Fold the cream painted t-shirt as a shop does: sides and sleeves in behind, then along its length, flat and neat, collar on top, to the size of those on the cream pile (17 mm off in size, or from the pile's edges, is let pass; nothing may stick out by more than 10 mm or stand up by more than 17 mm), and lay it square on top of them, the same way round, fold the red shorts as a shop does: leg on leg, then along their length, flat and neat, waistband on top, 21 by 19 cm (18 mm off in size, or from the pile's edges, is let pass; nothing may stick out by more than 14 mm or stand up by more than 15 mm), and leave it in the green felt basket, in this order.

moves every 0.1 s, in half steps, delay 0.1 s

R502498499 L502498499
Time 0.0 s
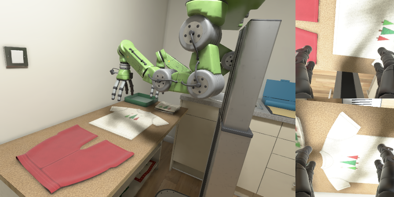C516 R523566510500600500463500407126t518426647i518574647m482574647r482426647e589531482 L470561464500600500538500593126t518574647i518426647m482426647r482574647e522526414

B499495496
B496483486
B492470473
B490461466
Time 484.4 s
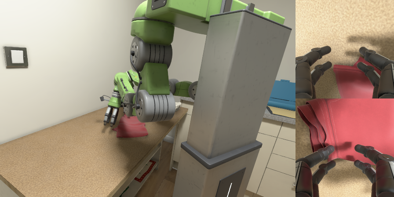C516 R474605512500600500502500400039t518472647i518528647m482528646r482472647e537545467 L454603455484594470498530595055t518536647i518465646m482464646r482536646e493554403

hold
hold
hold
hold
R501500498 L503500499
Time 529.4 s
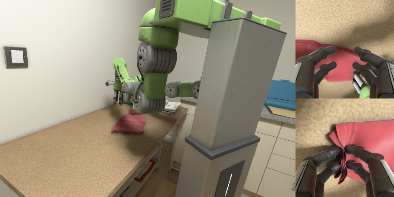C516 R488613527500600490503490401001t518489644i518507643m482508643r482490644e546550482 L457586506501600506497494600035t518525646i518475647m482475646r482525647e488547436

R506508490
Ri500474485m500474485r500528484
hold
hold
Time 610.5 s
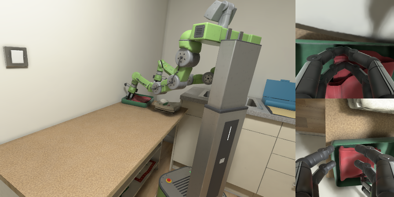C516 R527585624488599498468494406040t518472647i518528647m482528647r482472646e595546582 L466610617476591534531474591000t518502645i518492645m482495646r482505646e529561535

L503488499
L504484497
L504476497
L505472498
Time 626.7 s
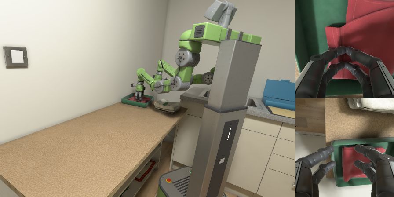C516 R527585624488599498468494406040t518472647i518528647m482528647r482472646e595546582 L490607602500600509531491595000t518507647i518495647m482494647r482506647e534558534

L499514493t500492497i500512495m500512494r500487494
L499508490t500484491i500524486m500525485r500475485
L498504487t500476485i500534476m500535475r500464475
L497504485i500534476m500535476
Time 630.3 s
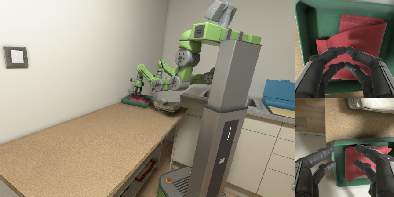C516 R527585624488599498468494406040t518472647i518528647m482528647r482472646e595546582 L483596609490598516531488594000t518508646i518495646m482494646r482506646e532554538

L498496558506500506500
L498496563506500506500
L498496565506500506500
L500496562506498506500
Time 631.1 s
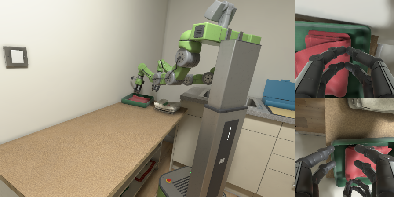C516 R527585624488599498468494406040t518472647i518528647m482528647r482472646e595546582 L482596633484596521531485594000t518508646i518495646m482494646r482507646e529545553

L504516514
L503524506
L503524504
L502524501t500500501i500498501m500498501r500501501
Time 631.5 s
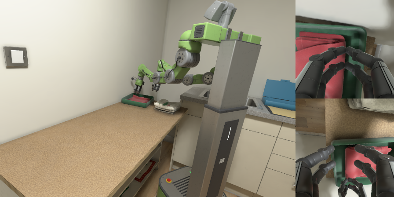C516 R527585624488599498468494406040t518472647i518528647m482528647r482472646e595546582 L482600636484596521531484594000t518508646i518495646m482494646r482507646e529545555

L501520498
L503516499
L504516497t500497500i500501500m500501500
L504516497t500497498i500507497m500506497r500494497
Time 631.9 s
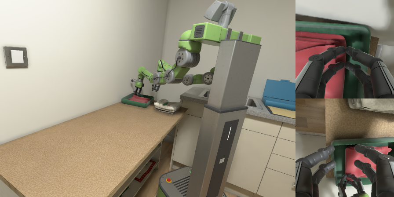C516 R527585624488599498468494406040t518472647i518528647m482528647r482472646e595546582 L482604636484596522531484594000t518509647i518493647m482492647r482508647e529546555

L502516496t500487493i500520489m500519489r500480489
L501514498t500479487i500532479m500530480r500469479
L501512498t500478487i500532478m500531479r500468479
L503508499r500469479
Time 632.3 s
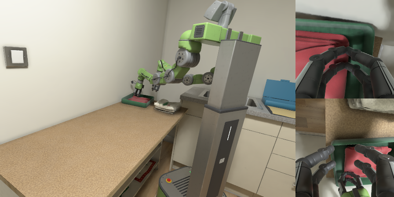C516 R527585624488599498468494406040t518472647i518528647m482528647r482472646e595546582 L482608636483596522531484594000t518506645i518496645m482495645r482505645e529547555

L504506497
hold
L502502496m500531480
Lt500478487i500532478r500468479
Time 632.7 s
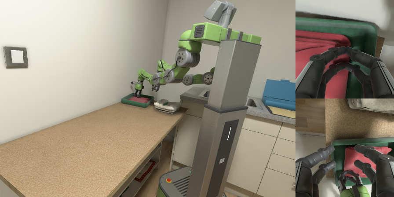C516 R527585624488599498468494406040t518472647i518528647m482528647r482472646e595546582 L482609636484596522531484594000t518506645i518497645m482496644r482505645e529547554

hold
L503500499
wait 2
L502496496
L502494496
L503488499
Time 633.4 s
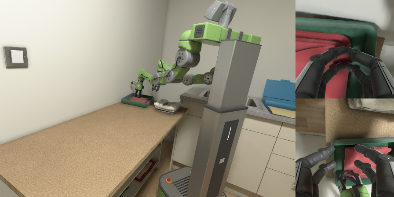C516 R527585624488599498468494406040t518472647i518528647m482528647r482472646e595546582 L482609636484596522531484594000t518506645i518497645m482496645r482505645e529547554

L503482499
L503476499
L502472496
L502466496
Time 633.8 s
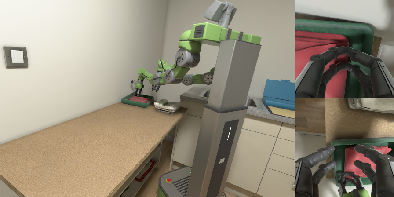C516 R527585624488599498468494406040t518472647i518528647m482528647r482472646e595546582 L482605636484596522531484594000t518506645i518496645m482495645r482505645e529546554

L502464496
L504466493
L504466493
L503470490t500481489i500528481m500528483r500472482
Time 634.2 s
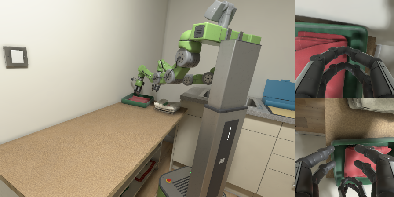C516 R527585624488599498468494406040t518472647i518528647m482528647r482472646e595546582 L482599636483596522531484594000t518506645i518496645m482495645r482505645e529546554

L504470489t500488494i500519489m500519490r500481490
L504474484t500495497i500509495m500509496r500491496
L503476481t500501499i500501499m500501499r500499499
L505478478m500501499r500499499
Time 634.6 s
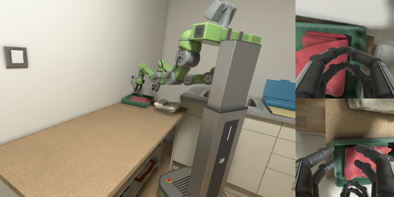C516 R527585624488599498468494406040t518472647i518528647m482528647r482472646e595546582 L482593633483596522531484594000t518507645i518496646m482495645r482506646e530545553

L506480473498500499500t500500499i500501499m500501499
L506482472
L506484473496502498500
L505488475t500499500
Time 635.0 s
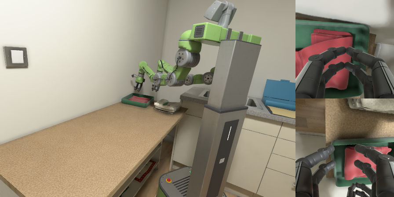C516 R527585624488599498468494406040t518472647i518528647m482528647r482472646e595546582 L483589627484596521531485594000t518509645i518495645m482493645r482507646e531547549

L505492478i500502499
L504494484t500498500
L503496490t500490496i500514493m500514493r500486493
L503496495t500487494i500518490m500518490r500482490
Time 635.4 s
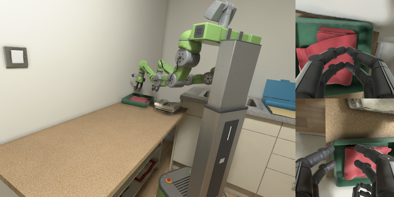C516 R527585624488599498468494406040t518472647i518528647m482528647r482472646e595546582 L483588624484597521532485594000t518508645i518496645m482494645r482506645e531548547

Lt500495498i500508497m500507497r500492497
Lt501500500i500501500m500501500r500499500
Lt500501500m500501500
Rt500503500i500497500m500497500r500503500 Li500501500m500500499r500499500
R501498498t500505500i500495500m500495500r500505500 L502498496t500507501i500492501m500492501r500507501
R498500499t500505500m500495500 L502498496498500499500t500521501i500476502m500477502r500523501
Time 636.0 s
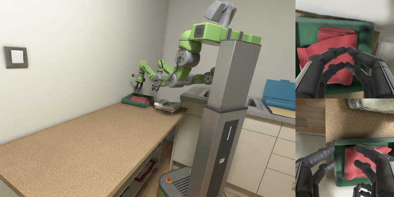C516 R527585624488599498468494406035t518475647i518526647m482526647r482474646e594546582 L483588624485597520532485594000t518510646i518494646m482492645r482508646e531548547

R493502501t500505500i500495500m500495500r500505500 L501498494t500529501i500466501m500468502r500532501
R490502501t500505500i500495500m500495500r500505500 L502496492t500524500i500472500r500527500
R485502503501500503500t500505500i500495500m500495500r500505500 L502496488498500499500t500512499m500485499
R481506501t500505500i500495500m500495500r500505500 L502496483r500506499
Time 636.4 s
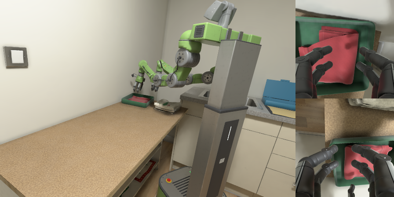C516 R525585624488599498468494406023t518481647i518520647m482520647r482480646e593545582 L483588622485597519531486594060t518539646i518463647m482462647r482538647e531548546

R478508502501500503500t500505500i500495500m500494500r500505500 L502496480496500498500i500498500
R477510501501500503500t500505500i500495500m500494500r500505500 L503496479t500499500
R474510502t500505500i500495500m500494500r500505500 L504496477496500498500i500501500m500501500r500499500
R475512500500500504500t500505500i500495500m500494500r500505500 L505496475496500498500i500501500
